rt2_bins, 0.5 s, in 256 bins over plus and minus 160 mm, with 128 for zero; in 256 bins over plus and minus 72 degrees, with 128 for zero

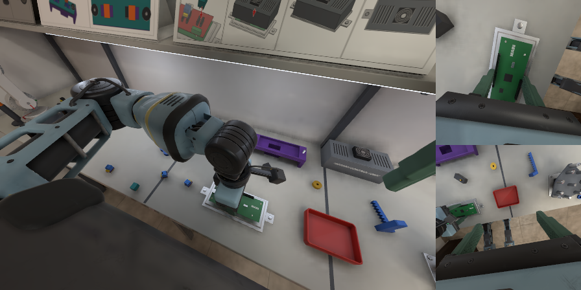R 383 -200 259, 0 0 -100, 0 -100 0, 110. L 373 42 30, 0 -14 -99, -100 1 0, 55. Base. Head 23 49. Camera 217 30 422, 61 26 -75, 39 -92 0

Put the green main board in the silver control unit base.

0 128 128 128 128 128 128 0 128 128 121 128 128 128 151 128 128 128 128 128
